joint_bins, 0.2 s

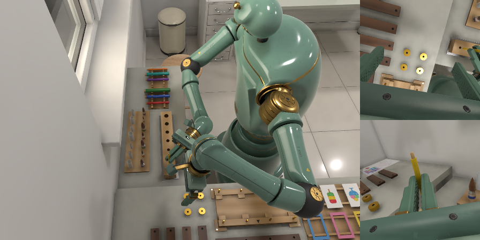R joints 74 -13 -104 82 -17 -66 -60, 485 284 856, 71 71 -1, 71 -71 0, 6. L joints 121 91 -85 120 -126 113 -8, 445 444 982, 31 0 -95, 1 -100 0, 110. Torso joints 202. Base. Camera 483 788 1809, -4 -58 -81, -100 7 0

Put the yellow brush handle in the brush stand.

126 124 125 120 122 131 132 0 128 128 128 128 128 128 128 255 128 128 128 128
